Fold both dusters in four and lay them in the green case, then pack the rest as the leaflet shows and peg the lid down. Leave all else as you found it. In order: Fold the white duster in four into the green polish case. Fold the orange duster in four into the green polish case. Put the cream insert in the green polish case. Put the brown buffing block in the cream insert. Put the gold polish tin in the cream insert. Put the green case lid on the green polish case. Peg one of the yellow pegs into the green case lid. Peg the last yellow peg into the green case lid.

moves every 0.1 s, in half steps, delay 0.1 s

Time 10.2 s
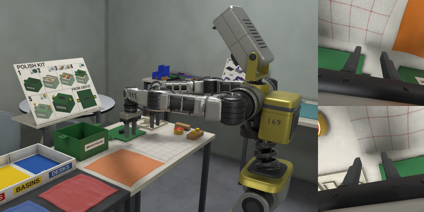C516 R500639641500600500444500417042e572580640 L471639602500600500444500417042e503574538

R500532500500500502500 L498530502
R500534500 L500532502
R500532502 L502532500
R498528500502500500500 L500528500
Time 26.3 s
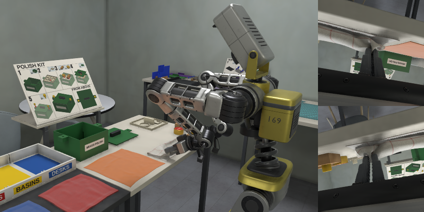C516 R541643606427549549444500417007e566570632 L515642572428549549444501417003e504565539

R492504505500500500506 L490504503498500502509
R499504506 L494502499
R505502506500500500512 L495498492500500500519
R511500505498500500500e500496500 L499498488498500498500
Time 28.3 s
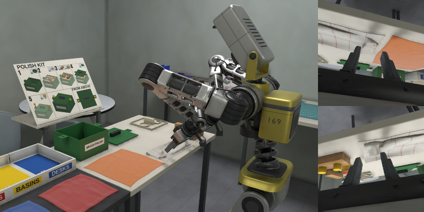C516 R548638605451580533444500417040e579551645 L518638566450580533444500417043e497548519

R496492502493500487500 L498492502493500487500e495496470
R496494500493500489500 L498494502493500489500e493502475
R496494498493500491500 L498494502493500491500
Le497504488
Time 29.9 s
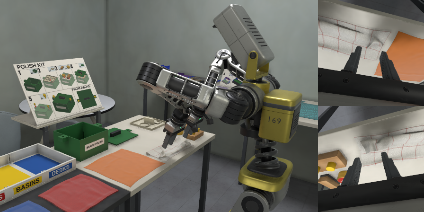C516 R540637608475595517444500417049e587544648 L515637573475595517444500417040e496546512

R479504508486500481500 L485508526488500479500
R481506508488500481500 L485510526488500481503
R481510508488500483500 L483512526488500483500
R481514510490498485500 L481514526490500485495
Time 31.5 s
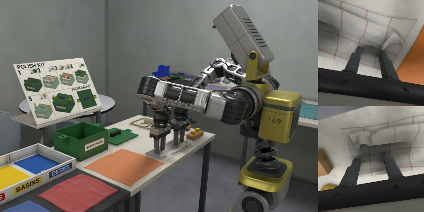C516 R532649612499600500444499417049e581555648 L507650583500600500444500417038e495560521

R504500498 L504500498
R508500497500500498505 L505500493
R510500495 L507500491
R511500493 L507500489
R513500493500500500497 L511500487
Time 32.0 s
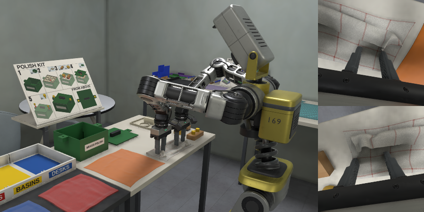C516 R533649611500600499444500417054e582555648 L509650582500600500444500417038e495559521

R515500492 L511500487
R515500490 L515500486
R515502490 L515500484498500500505
R515502490502502500500 L516500482
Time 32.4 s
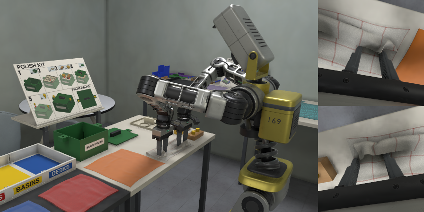C516 R536649609500600499444500417051e582554648 L511650580500600500444500417038e495558519

R517502490 L516500482500500500496
R517500488 L516500482e499488494
R519500488500500500504 L516500482
R519500488 L518500484500500500507
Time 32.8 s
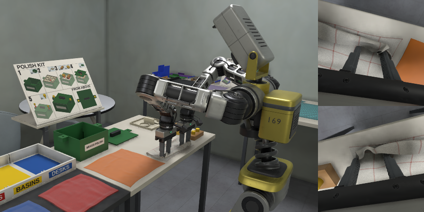C516 R540650607500600500444500417051e582553648 L514650576500600500444500417043e494557517

R519502488 L516500482500500500508
R517500490500500500497 L516500482
R517500490 L516500482
R517500490 L516500484
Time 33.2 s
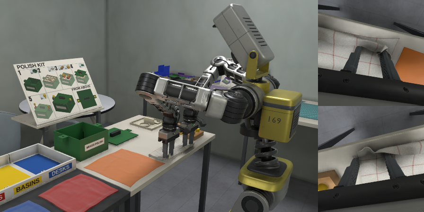C516 R544650605500600501444501417052e583553648 L518650572500600500444500417041e494556516

R517500490 L515500484
R515498492 L515500486500500500505
R513498493 L513498487
R511500493500500500505 L513500489498500500496
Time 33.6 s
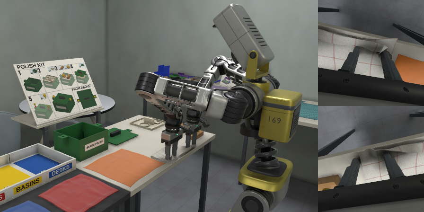C516 R547650603500600500444500417052e583552648 L521650569500600500444500417046e494555515

R511502493 L511500489
R509500493500500500497 L509502491
R508500495 L505500493
L504500496
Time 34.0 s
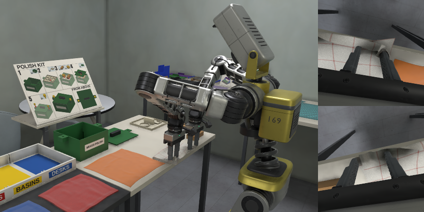C516 R549650601500600500444500417054e583552648 L523650566500600500444499417042e494555514

L502500498
L500500500500500500505
hold
L500500500500500500496
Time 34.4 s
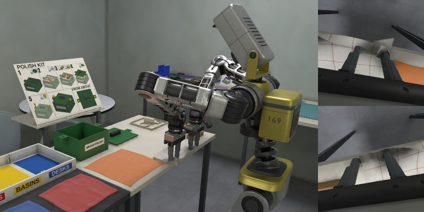C516 R550650601500600500444500417054e583552648 L524650566500600499444499417047e494555514

hold
hold
hold
R498492498498500500504
R498486498
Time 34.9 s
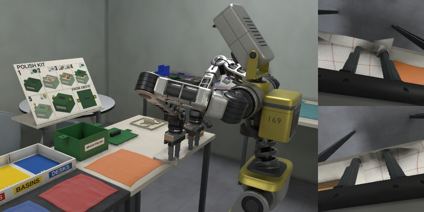C516 R550650601500600500444500417054e583552648 L524650566500600499444499417043e494555514

R494486501 L500500500500500500504
R490488501
R482492502
R478496502500500498505 L500500500500500500496
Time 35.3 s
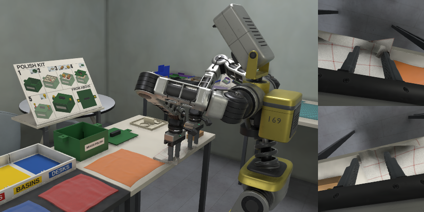C516 R549647601500600500444500417054e584551649 L524650566500600499444499417047e494555514

R470500505
R466500505
R468500503
R472500501
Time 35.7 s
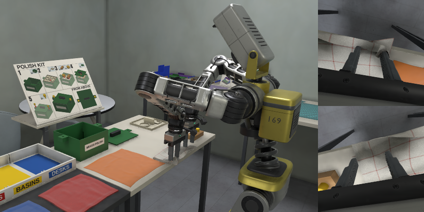C516 R543646602501600499444500417059e582552647 L524650566500600499444499417043e494555514

R478504500500500502504
R484510502 L500500500500500500504
R488514503500500500497
R490514503 L500500500500500500496
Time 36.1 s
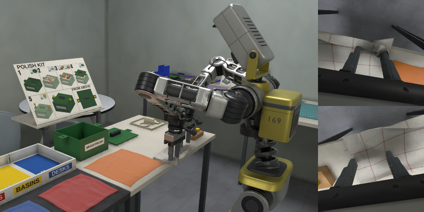C516 R538647602500600500444500417063e580553646 L524650566500600499444499417047e494555514

hold
R500504500
hold
R500500498
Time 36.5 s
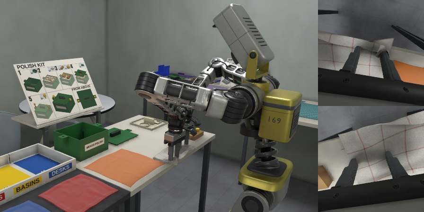C516 R537649603501600500444500417060e579555646 L524650566500600499444499417043e494555514

hold
L500500500500500500504
hold
hold
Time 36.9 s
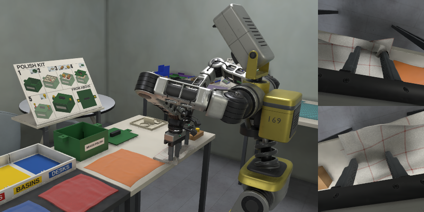C516 R537649602501600499444500417060e579555646 L524650566500600499444499417043e494555514

L500500500500500500496
hold
R500502500
R500504500
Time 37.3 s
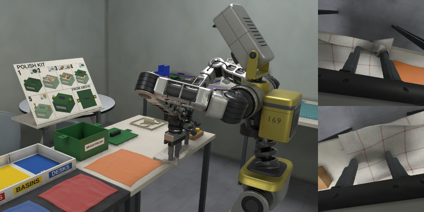C516 R537649602501600499444500417060e579555646 L524650566500600499444499417043e494555514

R500506500
hold
R500504500 L500500500500500500504
R500504500
